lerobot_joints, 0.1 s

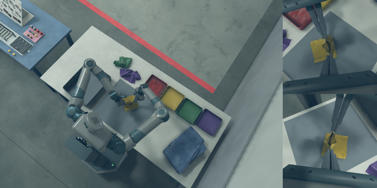R joints 99 21 -114 93 120 -70 -85, 543 -51 907, -33 13 -93, 55 83 -8, 2. L joints 99 26 -111 134 66 -61 73, 457 13 914, 20 -28 -94, -67 -73 8, 2. Torso joints 699. Base. Camera -25 -415 2976, 30 16 -94, 58 -81 5
{"right_j1.pos": 99.4, "right_j2.pos": 21.2, "right_j3.pos": -114.3, "right_j4.pos": 93.1, "right_j5.pos": 120.2, "right_j6.pos": -70.1, "right_j7.pos": -85.2, "right_grip.pos": 2, "left_j1.pos": 99.4, "left_j2.pos": 25.8, "left_j3.pos": -111.5, "left_j4.pos": 133.9, "left_j5.pos": 65.6, "left_j6.pos": -60.6, "left_j7.pos": 73.2, "left_grip.pos": 1, "t1.pos": 699.1, "forward.pos": 0.0, "left.pos": 0.0, "turn_left.pos": 0.0}

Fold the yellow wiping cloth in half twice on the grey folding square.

{"right_j1.pos": 99.4, "right_j2.pos": 19.8, "right_j3.pos": -115.0, "right_j4.pos": 91.4, "right_j5.pos": 120.9, "right_j6.pos": -71.0, "right_j7.pos": -82.2, "right_grip.pos": 3, "left_j1.pos": 98.3, "left_j2.pos": 27.5, "left_j3.pos": -111.0, "left_j4.pos": 133.3, "left_j5.pos": 66.2, "left_j6.pos": -59.6, "left_j7.pos": 74.7, "left_grip.pos": 4, "t1.pos": 699.1, "forward.pos": 0.0, "left.pos": 0.0, "turn_left.pos": 0.0}
